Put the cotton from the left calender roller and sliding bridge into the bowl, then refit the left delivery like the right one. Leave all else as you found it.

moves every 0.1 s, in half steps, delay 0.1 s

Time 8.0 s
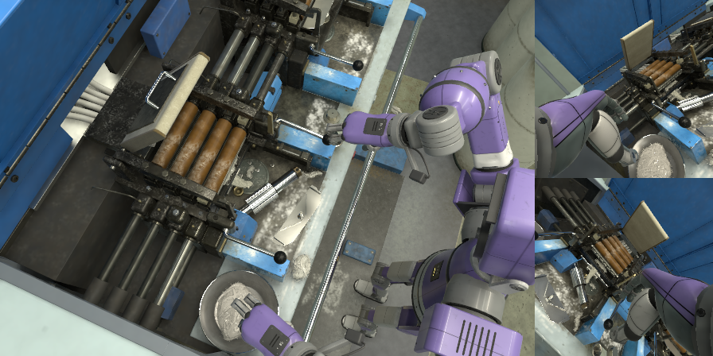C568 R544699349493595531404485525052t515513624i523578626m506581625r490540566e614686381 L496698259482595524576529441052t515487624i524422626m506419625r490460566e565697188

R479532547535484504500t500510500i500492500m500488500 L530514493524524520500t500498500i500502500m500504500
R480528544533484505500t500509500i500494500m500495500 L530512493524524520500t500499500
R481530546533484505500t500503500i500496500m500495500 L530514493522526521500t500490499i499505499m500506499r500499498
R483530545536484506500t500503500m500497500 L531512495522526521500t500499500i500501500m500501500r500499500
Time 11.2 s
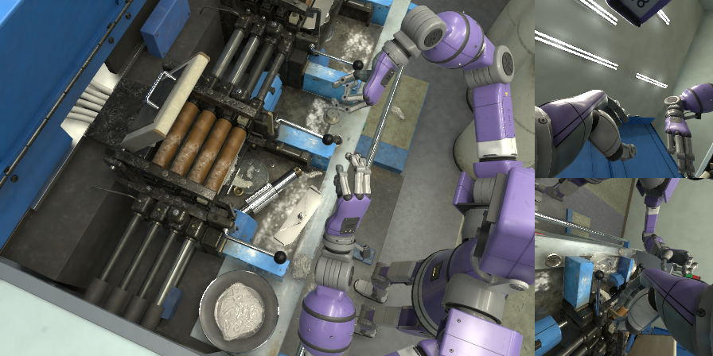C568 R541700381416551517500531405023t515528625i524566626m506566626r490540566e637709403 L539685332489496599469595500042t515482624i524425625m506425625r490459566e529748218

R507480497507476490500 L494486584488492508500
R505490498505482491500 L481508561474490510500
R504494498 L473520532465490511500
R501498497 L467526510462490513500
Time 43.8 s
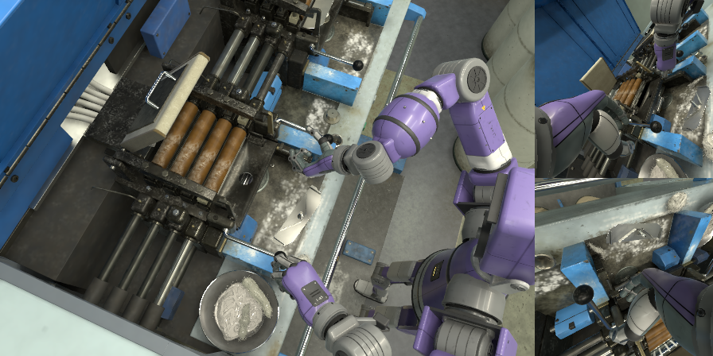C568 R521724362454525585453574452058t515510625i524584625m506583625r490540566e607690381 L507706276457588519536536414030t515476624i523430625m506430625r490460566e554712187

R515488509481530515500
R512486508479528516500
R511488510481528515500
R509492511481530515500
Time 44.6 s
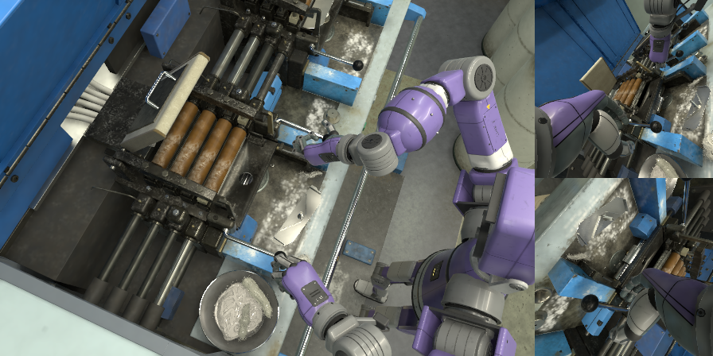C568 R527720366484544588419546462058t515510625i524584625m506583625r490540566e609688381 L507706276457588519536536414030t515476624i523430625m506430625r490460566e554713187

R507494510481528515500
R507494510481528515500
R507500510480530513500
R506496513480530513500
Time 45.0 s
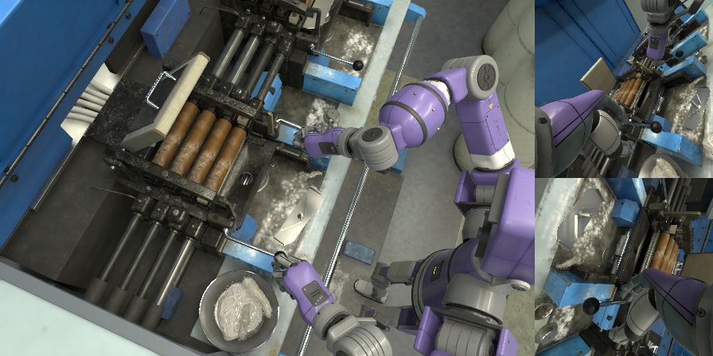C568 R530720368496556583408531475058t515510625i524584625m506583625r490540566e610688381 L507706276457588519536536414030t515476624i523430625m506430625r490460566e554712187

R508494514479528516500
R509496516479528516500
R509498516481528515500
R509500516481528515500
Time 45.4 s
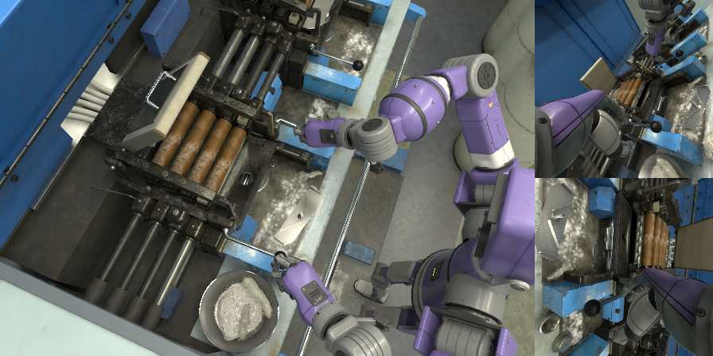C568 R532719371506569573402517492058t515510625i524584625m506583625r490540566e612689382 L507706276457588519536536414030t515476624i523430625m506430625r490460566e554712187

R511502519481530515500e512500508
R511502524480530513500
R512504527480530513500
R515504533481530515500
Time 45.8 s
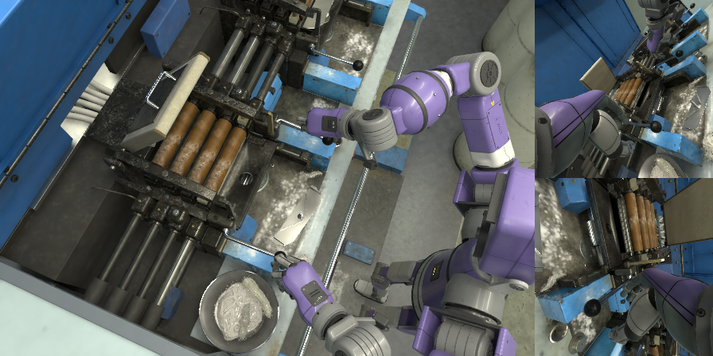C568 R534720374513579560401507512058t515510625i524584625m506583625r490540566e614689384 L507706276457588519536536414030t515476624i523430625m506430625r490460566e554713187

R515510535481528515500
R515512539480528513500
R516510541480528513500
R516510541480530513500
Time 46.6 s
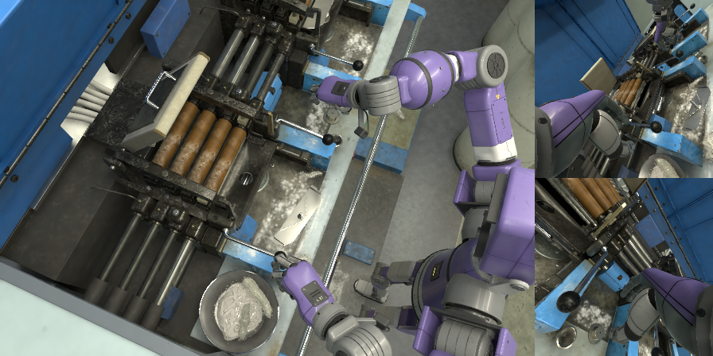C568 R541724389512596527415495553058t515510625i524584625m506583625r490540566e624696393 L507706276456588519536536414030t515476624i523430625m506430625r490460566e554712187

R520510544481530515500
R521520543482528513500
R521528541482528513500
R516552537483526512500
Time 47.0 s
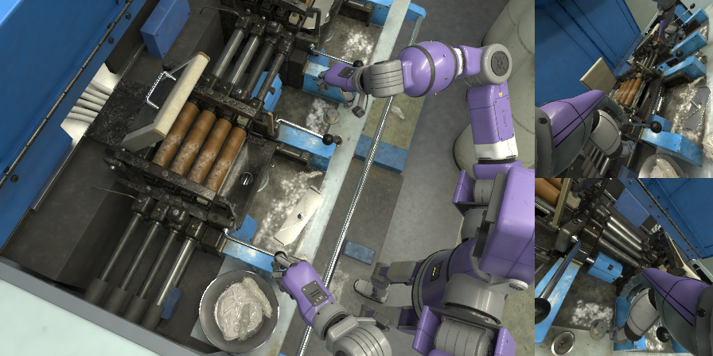C568 R545728398506599510429497571058t515510625i524584625m506583625r490540566e629701398 L507706276457588519536536414030t515476624i523430625m506430625r490460566e554713187

R510574528486520508500
R507570516494510505500e521532517
R505554506e513520510
R502528499
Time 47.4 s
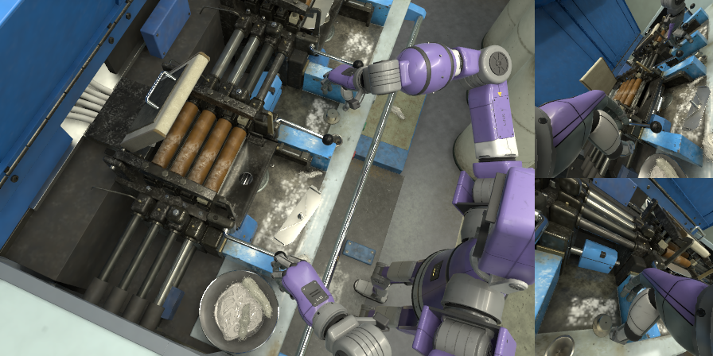C568 R548741404500600500440500580058t515510625i524584625m506583625r490540566e634709402 L507706276457588519536536414030t515476624i523430625m506430625r490460566e554713187

hold
R500502500
hold
R501504502
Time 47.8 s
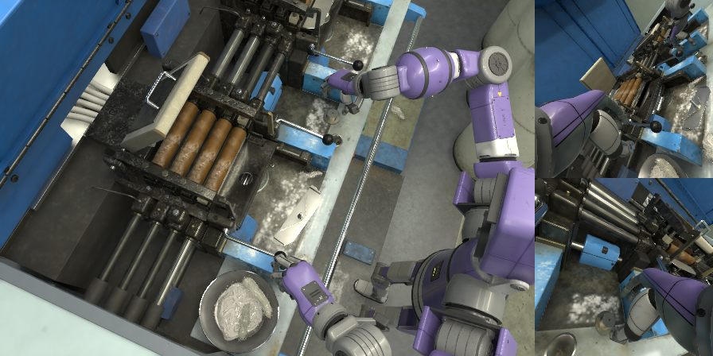C568 R548745404500600500440500580058t515510625i524584625m506583625r490540566e635710403 L507706276457588519536536414030t515476624i523430625m506430625r490460566e554712187

R500522500
R500546500
R501558502
R499556503
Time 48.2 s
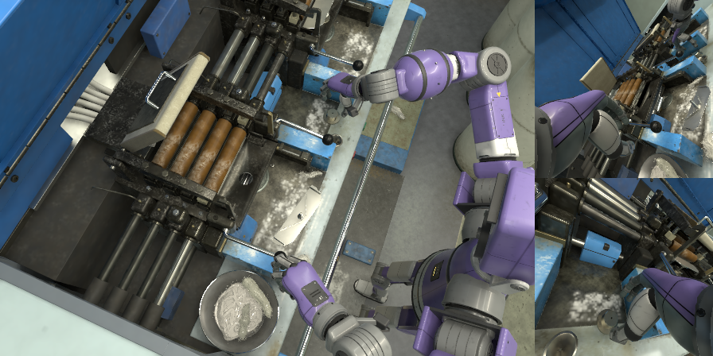C568 R548749404500600501440500580058t515510625i524584625m506583625r490540566e636712404 L507706276457588519536536414030t515476624i523430625m506430625r490460566e554712187

R501548502
R500538500
R500522500
hold
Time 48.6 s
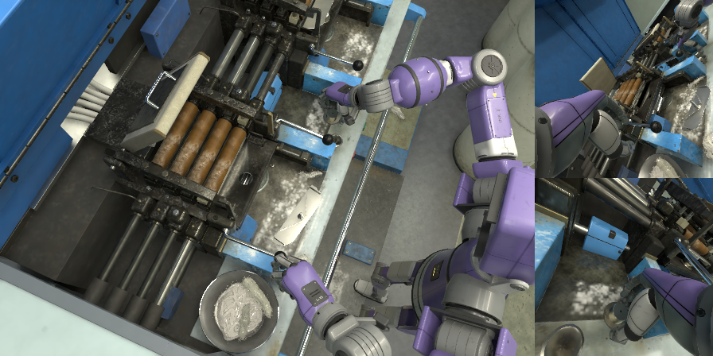C568 R548760404500600501440499580058t515510625i524584625m506583625r490540566e636716405 L507706276457588519536536414030t515476624i523430625m506430625r490460566e554712187

hold
Rt500503500i500497501m500497500
Rt500505500i500494501m500495500
Ri500495500m500495500
Rt500504500i500495500m500495500
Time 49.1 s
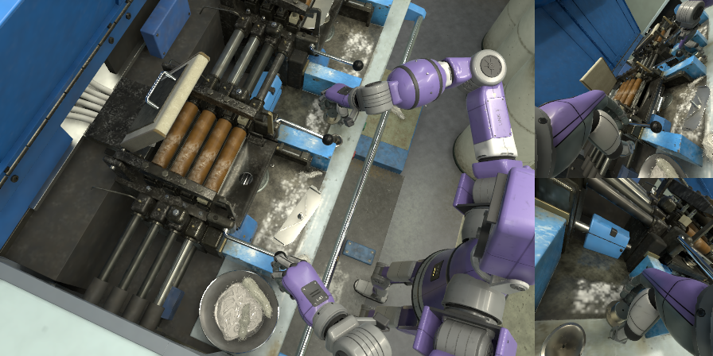C568 R548761404500600500440500580053t515512625i524581626m506581626r490540566e636717405 L507706276457588519536536414030t515476624i523430625m506430625r490460566e554712187

Rt500504500i500494500m500495500
Rt500504500m500495500
Rt500504500i500494500m500495500
Rt500504500i500493500m500495500
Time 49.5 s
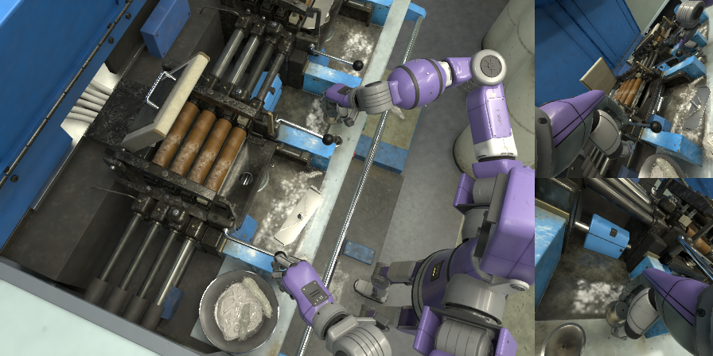C568 R548761404500600500440500580042t515517625i524574626m506574625r490540566e636717405 L507706276457588519536536414030t515476624i523430625m506430625r490460566e554712187

Rt500505500i500493500m500495500
Rt500505500i500493500m500495500
Rt500505500i500499500m500495500
Rt500501500m500494500
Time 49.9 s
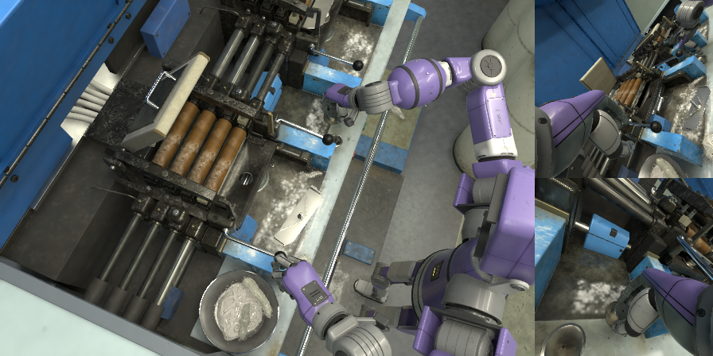C568 R548761404500600501440499580030t515522625i524567626m506568626r490540566e636717405 L507706276457588519536536414030t515476624i523430625m506430625r490460566e554712187

Ri499500499m500494500
Rt500508498i499493498m500497498
Rt501514497i499491498m500496497r500500497
Rt500511498i500494499m500498498
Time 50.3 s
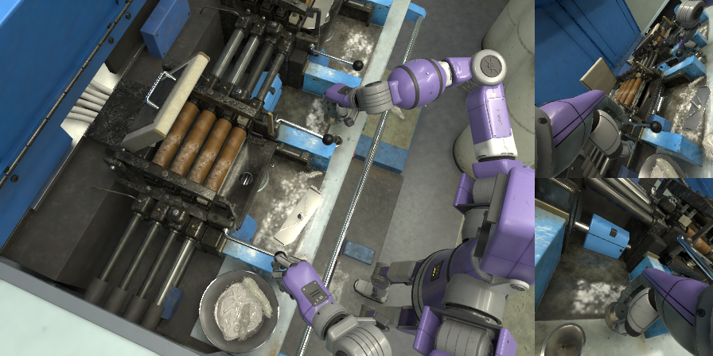C568 R548761404500600501440499580028t515522625i524566625m506565626r490540566e636717405 L507706276457588519536536414030t515476624i523430625m506430625r490460566e554712187

Rt501512498i499494499m500497499r500500497
Rt501513497i499493498m500496498r500500497
Lt500504501i500495502m500504498
Rr500500497 Lt500515503i498483503m499517487
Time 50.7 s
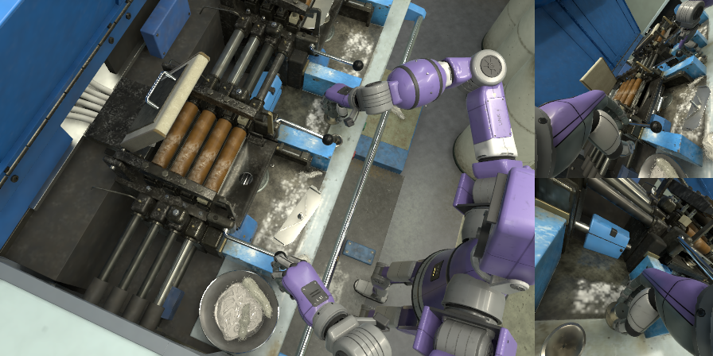C568 R548761404500600501440500580027t515524625i524565626m507565625r490540562e636717405 L507706276457588519536536414030t515476624i523430625m506430625r490460566e554712187

Rr500501497 Lt500526501i496472500m499526467
Lt500528499i495472497m500519462
Lt500523496i494481496m501508466
Rt502512497r500501498 Lt500513497m501502484
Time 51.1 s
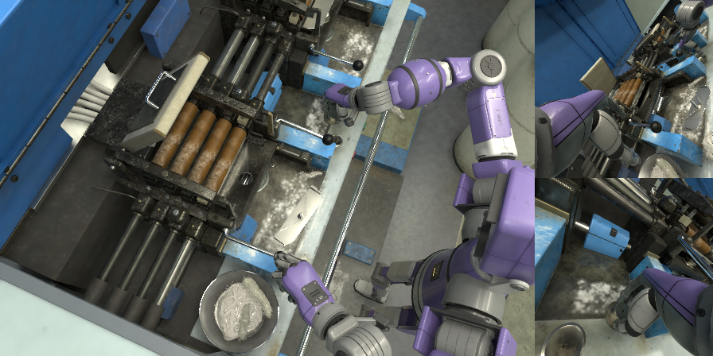C568 R548761404500600500440500580026t515524624i525565625m507565625r490541558e636717405 L507706276457588519536536414055t515500626i520403626m505456594r490460566e554712187

Li497498499m501502493
Lm500500496
R500496500t502513497i498492498m499495499r500501499e501490497 Lt500494502i499502501
R500474500t502514497 Lt500488502i500507502
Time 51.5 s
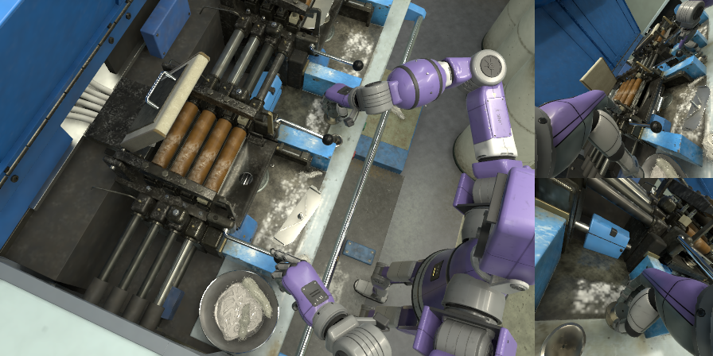C568 R548761404500600500440500580026t515524624i525565625m507565625r490542556e636717405 L507706276457588519536536414071t515512623i515395624m506458576r490460566e554712187

R500446500 Lt500489501i500511501
R501418497498502501500t501515497i499491498m500495498 Lt500489500i500512501
R502400495i499490498m500494498 Lt500493499i500508499
R501392487495498502500t501517496i498489497m500493497e494458483 Lt500497500i500502500
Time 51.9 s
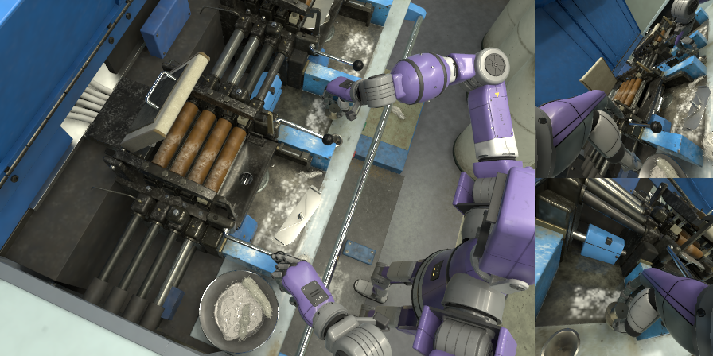C568 R548751404500600500441500581026t516524624i524565626m506565625r490543556e636713404 L507706276457588519536536414053t515499625i515407626m506457574r490460566e554712187

R498400475487496506500t501518495e494460483 Lt500498500
R491412460479496512500e496470486 Lt500493500i500505500m500500499r500500499
R484430450472496517500 L499500503502500499500t500499500i500500499m501500500r501500500
R479446444470494520500 L497494512511504500500t500498500i500501500m501500500
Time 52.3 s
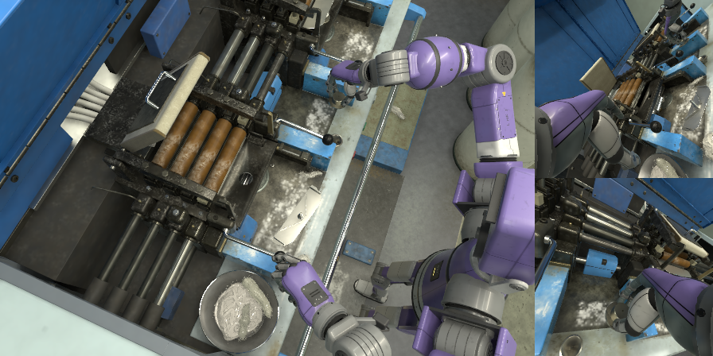C568 R547730399495599491439504579025t515524624i524565626m506565625r490543556e635705401 L507706276457588519536536414046t515494625i515410626m506457574r490460566e554713187

R479462444470494520500 L493494523519508498500t500503500i500499500m500500501
R478470442469494518500 L487492534526512499500
R478472440467494519500 L484488542532514499500r499500500
R476474441468494521500 L483488545536516497500
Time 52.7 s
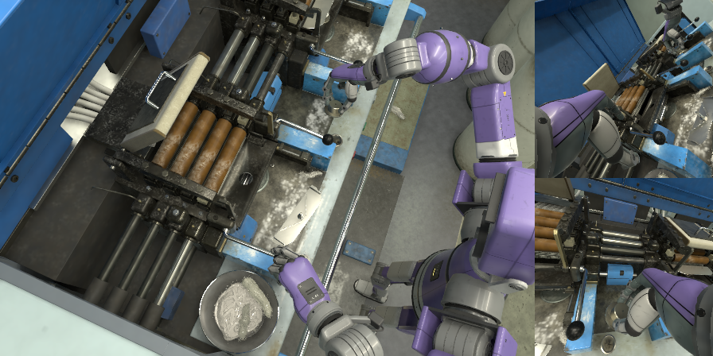C568 R542720386482593469435512575025t515525624i524565626m506565625r490543556e634704400 L505704282459585532532546417045t515494625i515411626m506457575r491460566e553714187

R475472443468494521500e503502501 L485488546539516498500
R477472444469494518500 L490488546539514498500
R480472445469494518500 L495490542537514499500
R477476444468494521500 L497494538536514497500
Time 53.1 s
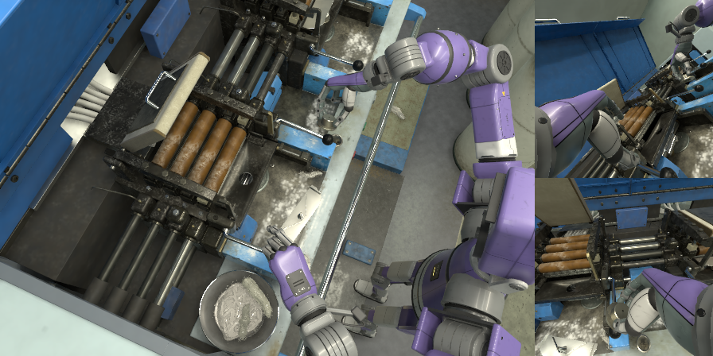C568 R536714372471580448429519568025t515525624i524565626m506565625r490543556e633705401 L503701292465574557525566429046t515495625i515412626m506457575r490460566e551718188

R476472445468494521500 L501494537538512496500
R476472441468494521500 L509494535540512495500
R477474438469494518500 L516494532539510494500
R478474440469494518500 L525494531539508494500
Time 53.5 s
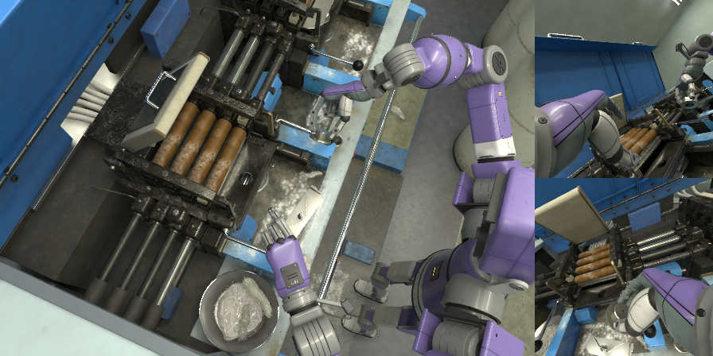C568 R531708359463561430423523560025t515525624i524565626m506565625r490543556e631708402 L504699301474556578521583447046t515495625i515412626m506457575r490460566e548722189

R479474439468494521500e490510502 L530494533539508494500
R478476442468494521500e489506500 L538494531538510492500
R478474442468494521500 L541492528538508492500
R477478444469494518500i498488497 L541496528537506490500
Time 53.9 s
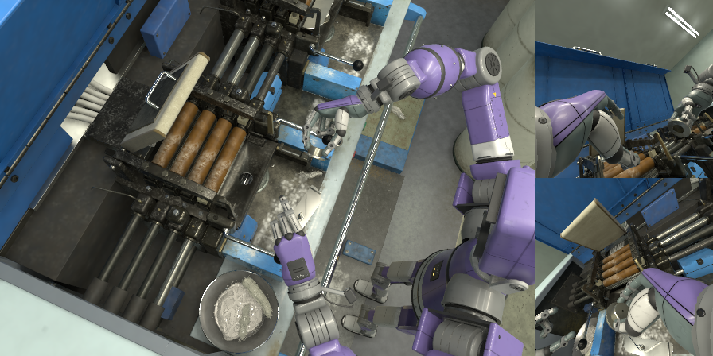C568 R526701346459537417417524551025t515525624i524565626m506565625r490543556e629709402 L510697308482534592523593471046t515495625i515412626m506457575r490460566e548720189

R480478445471494518500 L539494524535506491500
R484482459476496515500 L532498518529504491500
R489486470483496512500 L523498512522504495500
R494492483492498506500 L512498508
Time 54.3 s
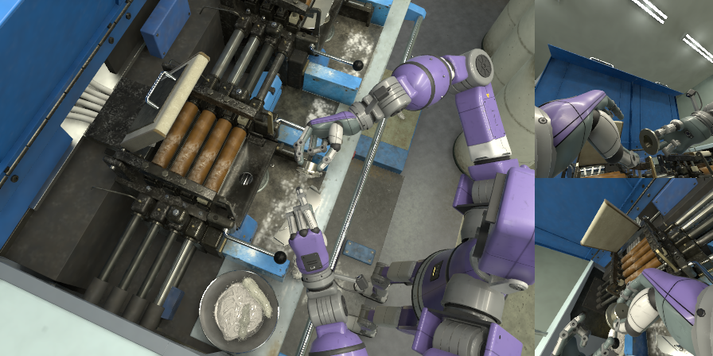C568 R521696335460514410413523543025t515525624i524565626m506565625r490543556e624711401 L518695313487511598529595493046t515495625i515412626m506457575r490460566e546718193

hold
R500498500 L500500500502500499500
L500500500
hold
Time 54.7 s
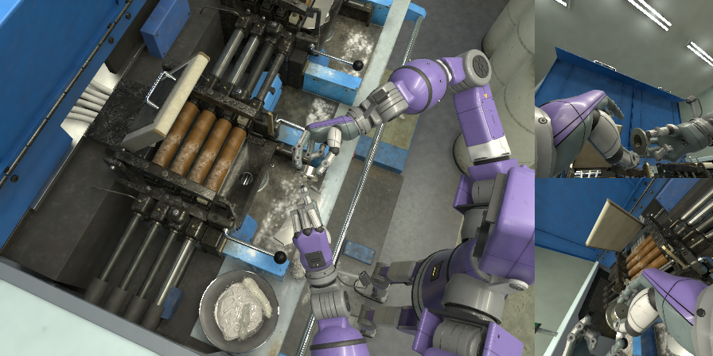C568 R521695332460510409412522541025t515525624i524565626m506565625r490543556e623711401 L520695314488506599530595498046t515495625i515412626m506457575r490460566e545718194

hold
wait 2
L502500499
hold
L502500499
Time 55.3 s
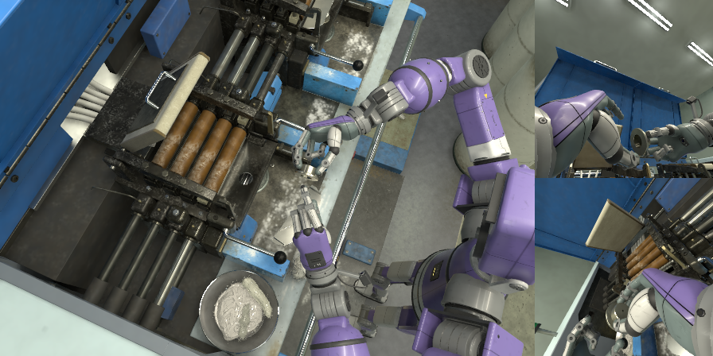C568 R521695333460510409412522541025t515525624i524565626m506565625r490543556e623711401 L520695314488506599530595498046t515495625i515412626m506457575r490460566e544718194

hold
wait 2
Ri498488495m501494498 L501504513505498498500
L501508528513496494500
L499510542514496492500
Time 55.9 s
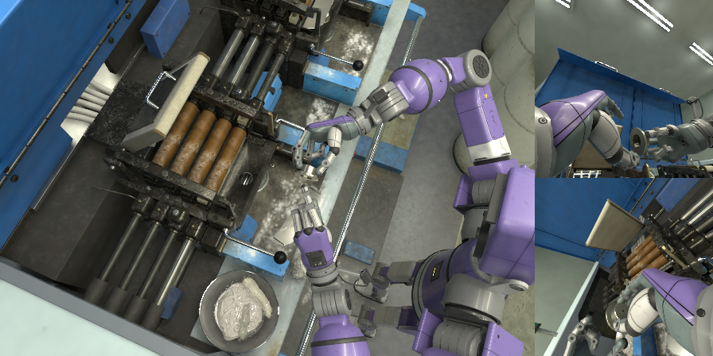C568 R521694332460510409412522541025t515524624i524564626m506565625r490543556e623711401 L520695316487503599531595501046t515495625i515412626m506457575r490460566e544718195

L496508545511498495500
L496504541
L496500535504500498500
L497498519
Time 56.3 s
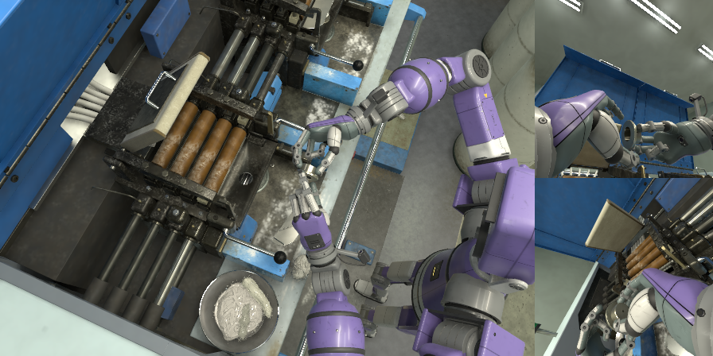C568 R521695333460510409412522541025t514524624i524564625m507565625r490543556e623711401 L520696325486497599534594507046t515495625i515412626m506457575r490460566e538716205

hold
hold
Lt500498500i500502500
Lt500493500i500508500
Lt500489500i500511500
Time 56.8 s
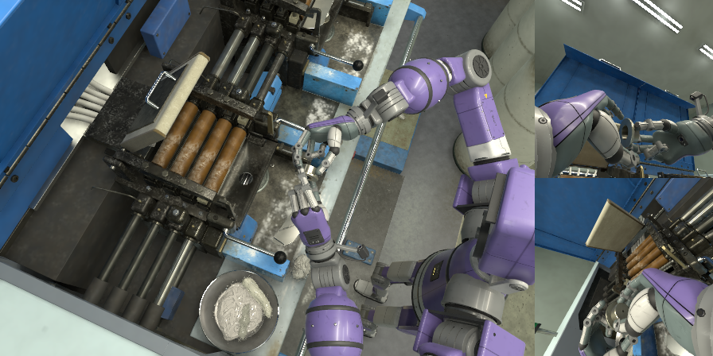C568 R521695333460510409412522541025t514524624i524564625m507565625r490543556e623711401 L519696326486497599535593508044t515494625i515413626m506457575r490460566e536715208

Lt500489500i500511500
Lt500490500i500505500
Lt500501500m500500499
Lt501498499i501507499m500500497r500499498
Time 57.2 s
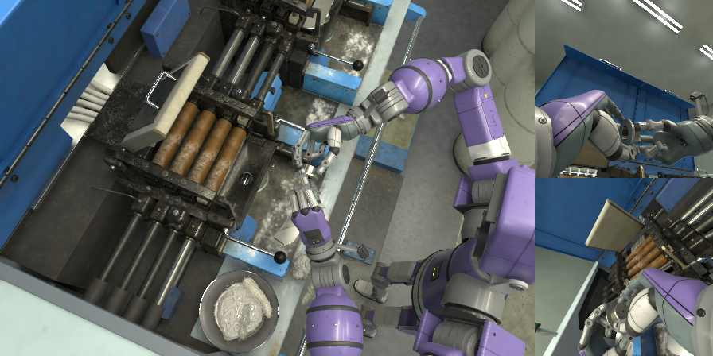C568 R521695333460510409412522541025t514524624i524564625m507565625r490543556e623711401 L519696326486497599535593508030t515484625i515421626m506457575r490460566e536715208

Lt501494499i501511499r500500497
Rt504518496 Lm500500497
Lt500488499i501513498m500500497r500500497
Li501513498m500500497r500500497
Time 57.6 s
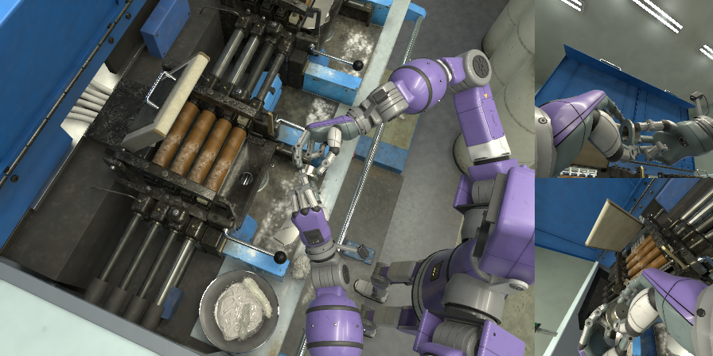C568 R521695333460510409412522541026t515524624i523564625m507565625r490543556e623711401 L519696326486497599535593508030t515484624i515423626m506456571r490460563e536715208

Lm500500497
Lm500500497r500499497
Rt502514497i499491498m500496499 Lm500500497
Rt501505499i500497499m500498499
Rt500499500i500501500m500501500 Lm500500497r500499497
Rt500499500m500501500
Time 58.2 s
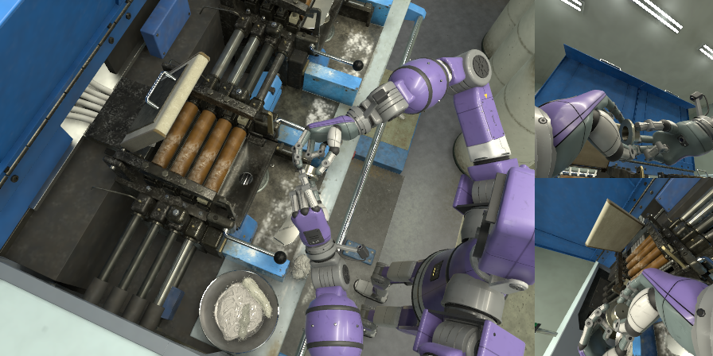C568 R521695333460510409412522541026t515524624i524564625m507565625r490543556e623711401 L519696326486497599535593508029t515484625i515423626m506456566r490459559e536715208

Rt500498500i500502500m500502500
Rt501498500i500503500m500502500 Lm500499499r500499499
Rt501495500i500507500m500506500r500499502
Rt501492500i500511500m500512500r500499505
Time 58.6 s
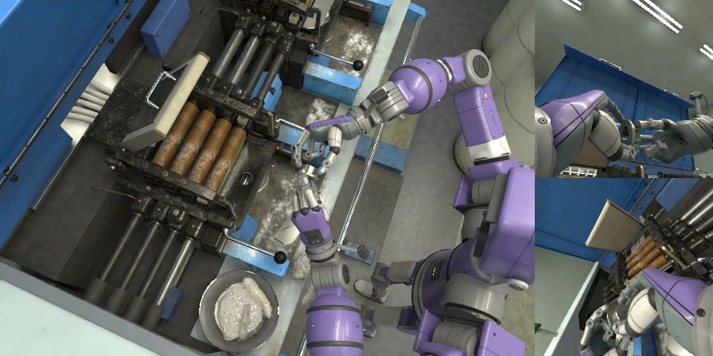C568 R521694333460510409412522541031t514521625i524567625m507568625r490543556e623711401 L519696326486497599535593508030t515484625i515423625m506456564r490458556e536715208

Rt500495500m500509500r500499505
R500502500i500506500r500499506 L500498500
Rr500499505
Rr500499504
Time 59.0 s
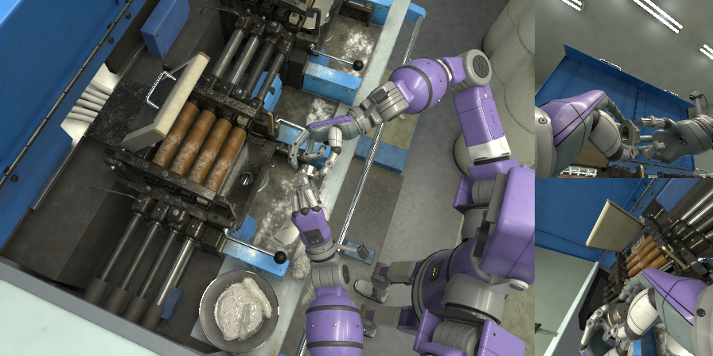C568 R521694333460510409412522541048t515515625i524577625m507579625r490541562e623711401 L519696326486497599535593508030t515485625i515424625m506455563r490457556e536715208

hold
hold
R502500504r500500501
R511496524
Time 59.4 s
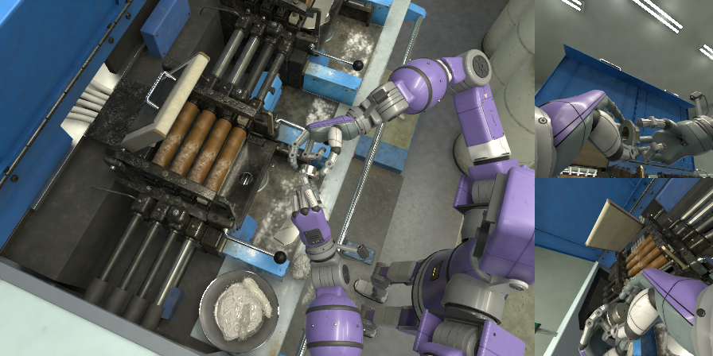C568 R521695333460510409412522541049t515515625i524578625m507579625r490540565e623711401 L519696326486497599535593508030t515485625i515424625m506455563r490457556e536715208

R522494549
R535500574507502497500e545520517
R542508584519504494500 L501500502498500501500e503492501
R544514579528506490500 L495502502491500504500
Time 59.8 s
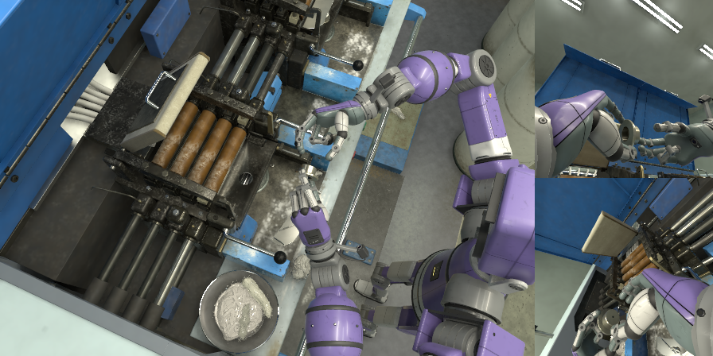C568 R526695344459514410413522543049t515515625i524578625m507579625r490540566e629714404 L519696326486497599535593508030t515485625i515424625m506455563r490457556e536715208

R541520563532506488500 L489506505482500508500
R537528558535508485500 L478512505473500512500
R535528554535508485500 L477514508467500515500
R537526554536506486500 L476514511465500515500
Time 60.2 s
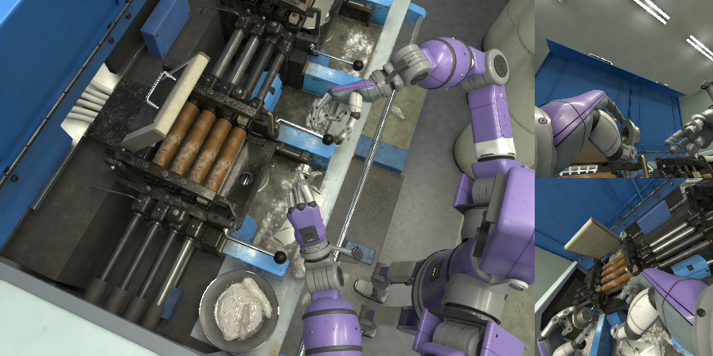C568 R535700358457538418417519552049t515515625i524578625m507579625r490540566e638716405 L516698328486511598528596493030t515485625i515424625m506455563r490457556e538713207

R539526553536506486500 L477516512463500514500
R538526551536508486500 L478516514463500514500
R535528550536508486500 L478514514463502516500
R535530550535508485500e521494497 L478514514465502515500
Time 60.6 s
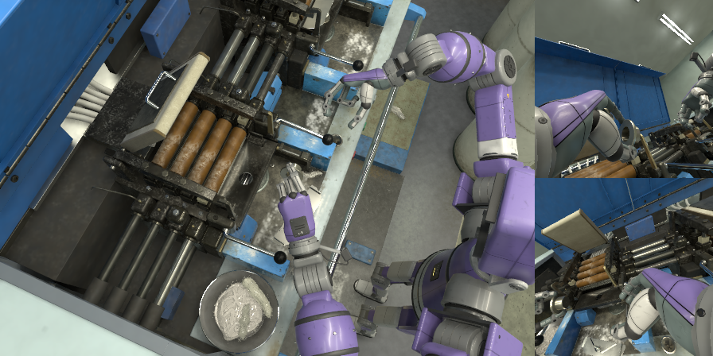C568 R543707370458561433422512561049t515515625i524578625m507579625r490540566e643716406 L512703330484535592517593468030t515485625i515424625m506455563r490457556e539710206

R535530550535508485500e523498498 L477516512463500514500
R535528548536506486500e522502499 L480514513463500516500
R533530544533506485500e515504500 L478516514463500516500
R525522537526506489500e513502501 L475518513465500515500e473526534
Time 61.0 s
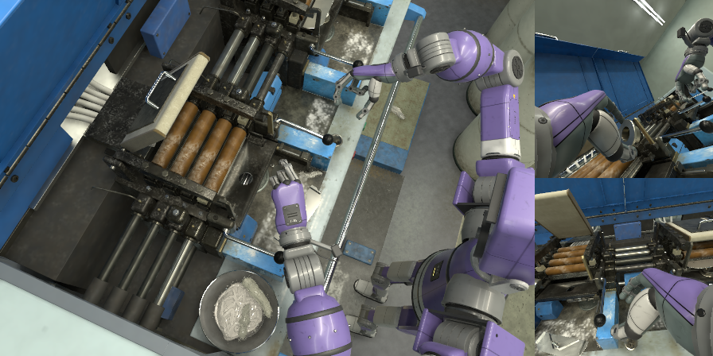C568 R551714381463580454426504567049t515515625i524578625m507579625r490540566e648716405 L507707333479556580506582444030t515485625i515424625m506455563r490457556e537711210

R518514525518504492500 L478514514465500515500e481506537
R509510511 L479518516463500514500e487488541
R503502503 L481512517463502516500e495474542
L481518515463502516500
